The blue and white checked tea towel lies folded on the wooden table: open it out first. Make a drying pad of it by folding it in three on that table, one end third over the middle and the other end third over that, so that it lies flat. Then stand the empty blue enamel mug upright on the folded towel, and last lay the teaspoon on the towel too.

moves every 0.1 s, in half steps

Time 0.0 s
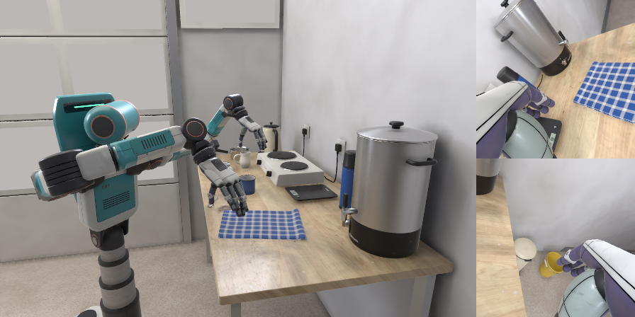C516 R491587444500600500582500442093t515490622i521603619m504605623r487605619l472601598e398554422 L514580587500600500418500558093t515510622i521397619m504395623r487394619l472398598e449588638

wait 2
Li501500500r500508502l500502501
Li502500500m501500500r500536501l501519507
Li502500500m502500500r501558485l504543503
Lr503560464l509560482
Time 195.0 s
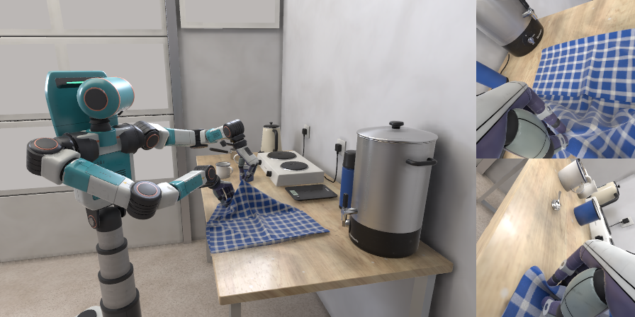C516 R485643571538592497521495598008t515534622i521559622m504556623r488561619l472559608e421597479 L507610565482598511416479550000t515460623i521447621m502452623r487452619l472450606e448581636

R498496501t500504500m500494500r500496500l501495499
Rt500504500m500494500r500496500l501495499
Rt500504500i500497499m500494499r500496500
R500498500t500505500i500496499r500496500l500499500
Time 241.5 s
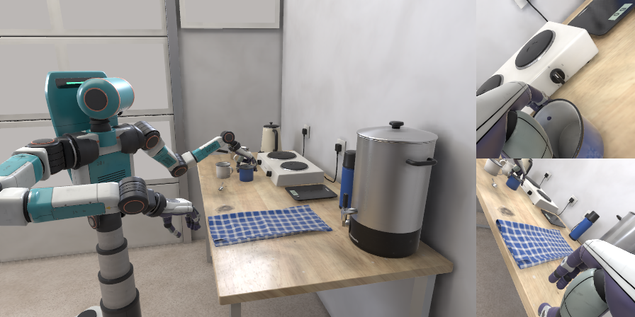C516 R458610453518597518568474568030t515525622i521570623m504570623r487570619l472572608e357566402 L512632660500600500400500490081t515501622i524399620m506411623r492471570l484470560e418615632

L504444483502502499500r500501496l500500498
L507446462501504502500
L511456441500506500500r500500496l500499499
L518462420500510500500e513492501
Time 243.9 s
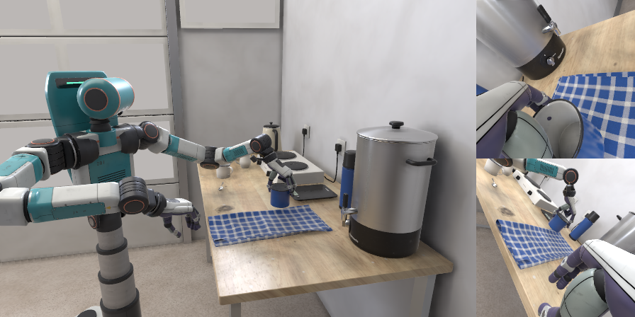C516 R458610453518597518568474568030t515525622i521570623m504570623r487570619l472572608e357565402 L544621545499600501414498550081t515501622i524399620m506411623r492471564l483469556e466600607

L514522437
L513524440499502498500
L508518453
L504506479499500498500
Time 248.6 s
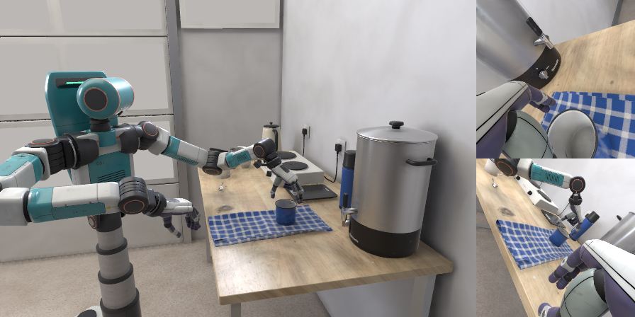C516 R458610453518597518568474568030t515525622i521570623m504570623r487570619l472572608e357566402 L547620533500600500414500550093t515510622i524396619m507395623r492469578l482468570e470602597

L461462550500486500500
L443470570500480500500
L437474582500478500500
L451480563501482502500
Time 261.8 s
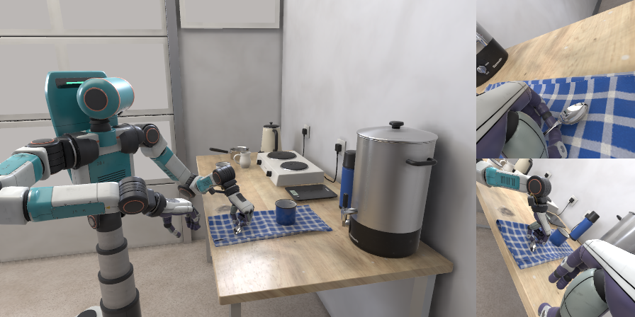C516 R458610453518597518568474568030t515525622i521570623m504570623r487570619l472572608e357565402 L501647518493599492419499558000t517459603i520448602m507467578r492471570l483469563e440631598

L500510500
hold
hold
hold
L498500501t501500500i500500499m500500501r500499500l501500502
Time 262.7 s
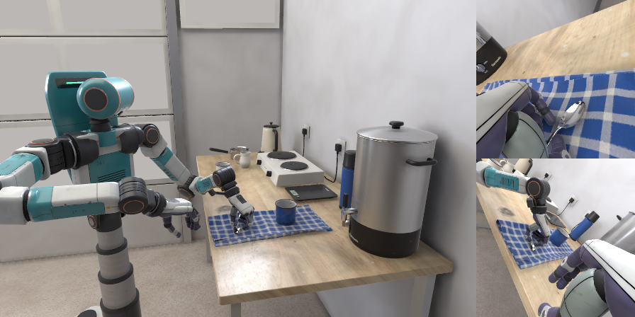C516 R458610453518597518568474568030t515525622i521570623m504570623r487570619l472572608e357565402 L501648518493599492419499558006t517470604i518434605m506465585r491469576l482469568e439631598

Lt499506500i499495500m500499502r500499502l500499502
L498498501t500503500l500499502
hold
L500498500
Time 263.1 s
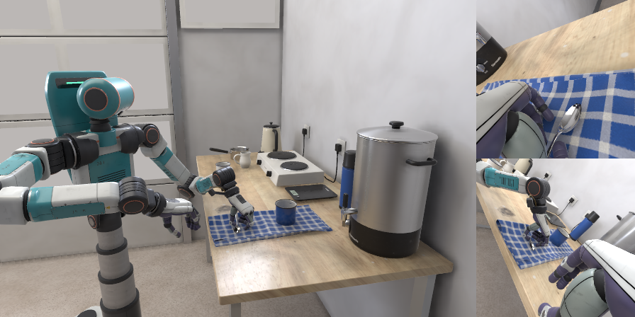C516 R458610453518597518568474568030t515525622i521570623m504570623r487570619l472572608e357565402 L500648518493599492419500558015t517476604i517429605m506464586r491468579l482468570e439631599

Ll500500501
hold
hold
hold
L501498497499500498500t500503501i500496500
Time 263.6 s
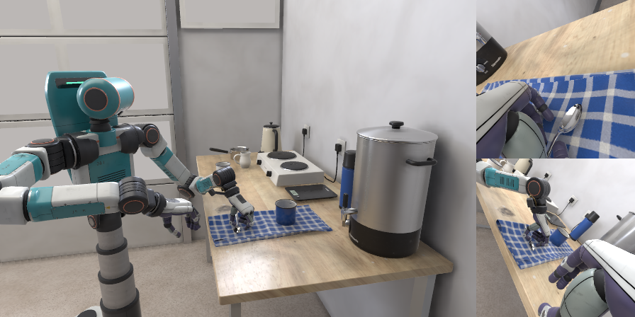C516 R458610453518597518568474568030t515525622i521570623m504570623r487570619l472572608e357565402 L501648518493599492419499558015t517476604i517429605m506464586r491468579l482468570e440631598

L504498494500500496500t499506503i499493500
L504498494500500496500t498510504i498491503
L504496494498500496500t498511507i498491508
L502494495498500496500t499512512i499489513
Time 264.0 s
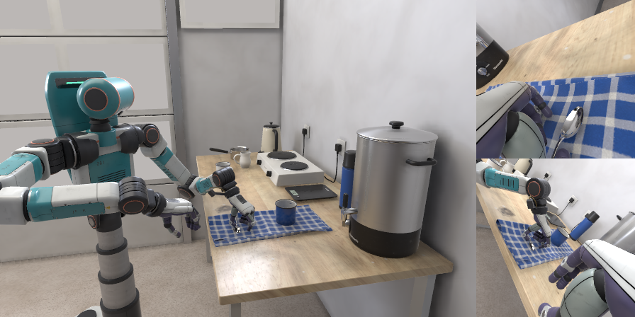C516 R458610453518597518568474568030t515525622i521570623m504570623r487570619l472572608e357565402 L502647517496600491419502558028t515485608i515419609m506464586r491468579l482468570e440632598

L501494497500500496500t499515515i500485512
L499498498t500518511i501490507
L499506498499500498500t500519506
L499510498499500498500t501521501
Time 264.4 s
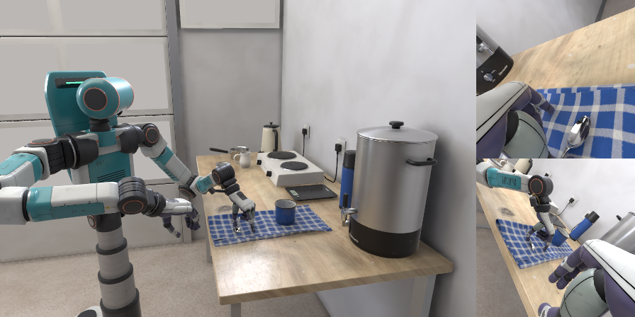C516 R458610453518597518568474568030t515525622i521570623m504570623r487570619l472572608e357565402 L503643516499600491419505558040t515490623i516406621m506464586r491468579l482468570e442631597

L497510499500500496500t502519499
L497508497t502517497
L497506497498500494500i499500500
L498500496t502508498
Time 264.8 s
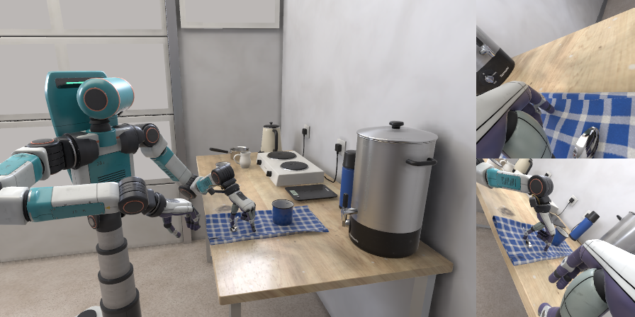C516 R458610453518597518568474568030t515525622i521570623m504570623r487570619l472572608e357565402 L503643515502600491419507558056t515506621i516406621m506464586r491468579l482468570e441631596

L498496496498500494500t503504499
L500494496t502500499
L499494498498500496500t499493501
L499496498t498492501
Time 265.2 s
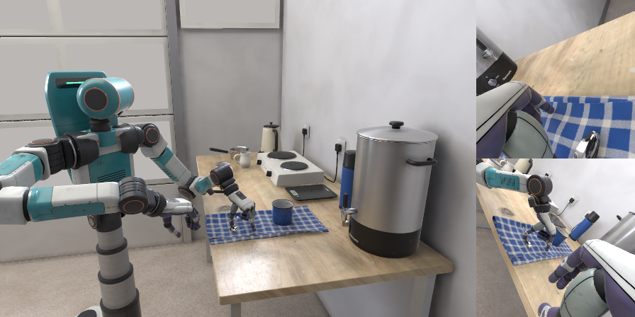C516 R458610453518597518568474568030t515525622i521570623m504570623r487570619l472572608e357565402 L503642514504599490419509558058t517507621i515405621m506464586r491468579l482468570e441632596

L500498500t498493501
hold
hold
hold
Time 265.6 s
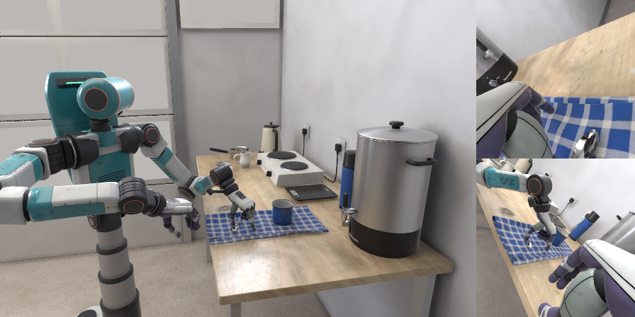C516 R458610453518597518568474568030t515525622i521570623m504570623r487570619l472572608e357565402 L503642514505599490419510558051t516500622i515405621m506464586r491468579l482468570e441632596

hold
L498496501
L498490501
L496486500
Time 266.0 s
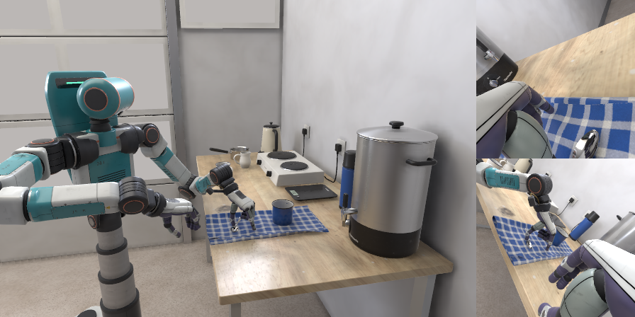C516 R458610453518597518568474568030t515525622i521570623m504570623r487570619l472572608e357565402 L503641514505599490419510558051t516500622i515405621m506464586r491468579l482468570e441631596

L489482500
L486472504
L484464509
L487452521
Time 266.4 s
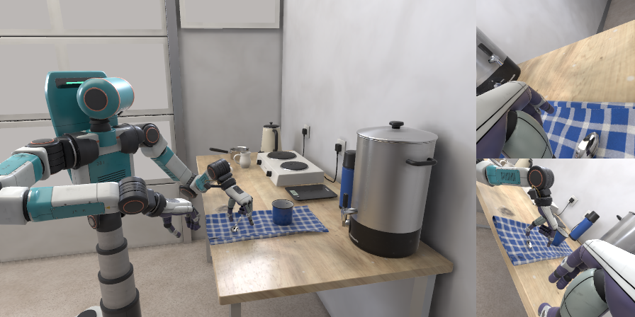C516 R458610453518597518568474568030t515525622i521570623m504570623r487570619l472572608e357565402 L501635515505599490419510558051t515500622i515405621m506464586r491468579l482468570e442630597

L492442536
L493442553502498499500
L493452564502494499500
L493462579502488499500
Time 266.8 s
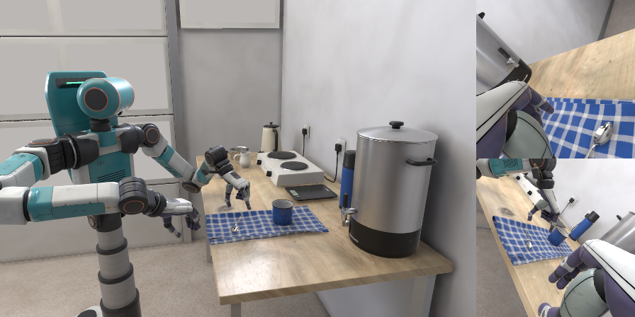C516 R458610453518597518568474568030t515525622i521570623m504570623r487570619l472572608e357565402 L499624526506599490418510556051t515500622i515406621m506464586r491468579l482468570e444626603

L492468593502484499500
L491474600502484499500e461492550
R498498501 L491476604502484499500e454496544
L493478604504482500500e451496539
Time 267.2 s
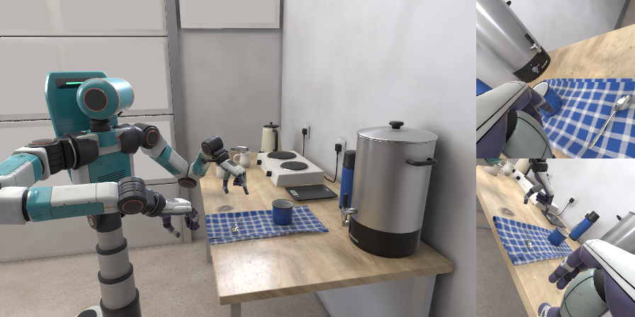C516 R458610453518597518568474568030t515525622i521570623m504570623r487570619l472572608e357565402 L497617547508599492412511546051t515500622i515406621m506464586r491468579l482468570e435624615

L495476605504482500500e453496533
R501500502 L494478607504482500500e456498528
L492478606504482498500
L493478605504482498500
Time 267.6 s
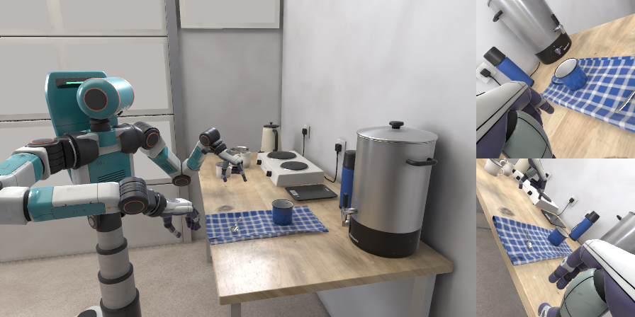C516 R458610453518597518568474568030t515525622i521570623m504570623r487570619l472572608e358565402 L495612570510599495407511534051t515500622i515406621m506464586r491468579l482468570e424624620

L494478596504484500500
L495488559503490501500
L498496520
hold
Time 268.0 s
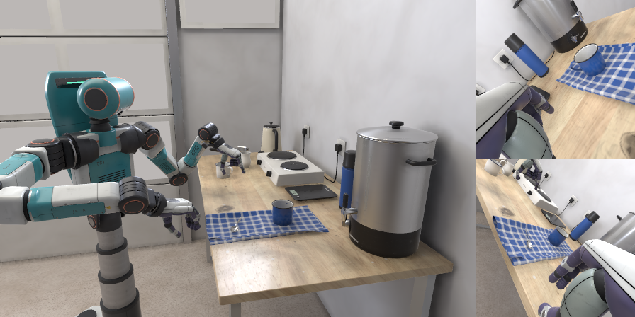C516 R458610453518597518568474568030t515525622i521570623m504570623r487570619l472572608e358565402 L494609584510599497404511527051t515500622i515406621m506464586r491468579l482468570e420624622

hold
hold
hold
hold
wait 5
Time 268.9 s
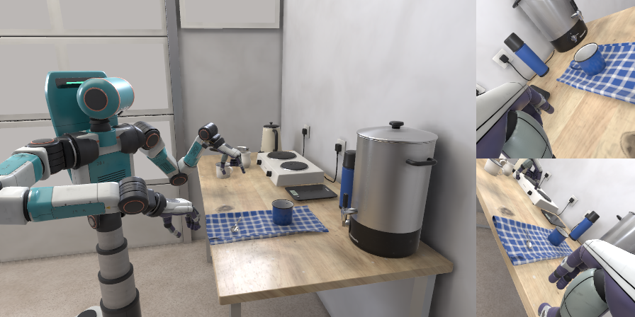C516 R458610453518597518568474568030t515525622i521570623m504570623r487570619l472572608e357565402 L494609584510599497404510527051t515500622i515406621m506464586r491468579l482468570e420624623

hold
hold
R498498501
hold
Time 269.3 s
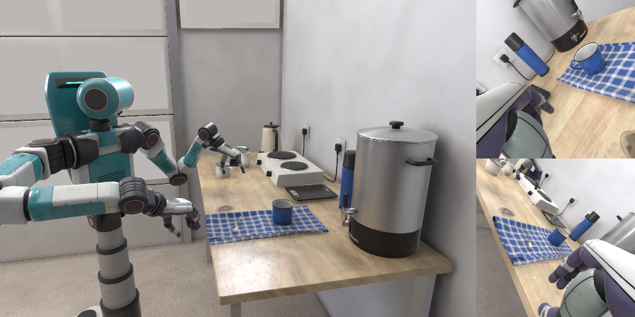C516 R458609453518597518568474568030t515525622i521570623m504570623r487570619l472572608e358565402 L494609584510599497404510527051t515500622i515406621m506464586r491468579l482468570e420624623

L502500499
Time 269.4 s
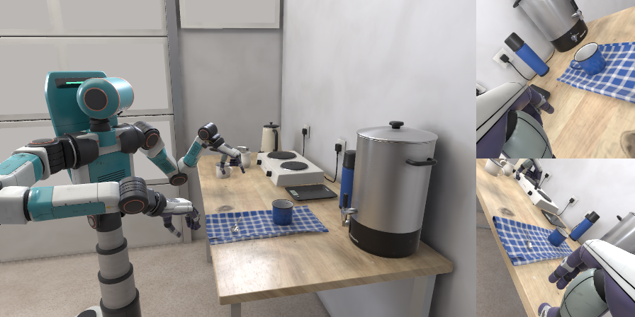C516 R458610453518597518568474568030t515525622i521570623m504570623r487570619l472572608e358565402 L494609584510599497404510527051t515500622i515406621m506464586r491468579l482468570e420624623

L502500499
R498498501
done
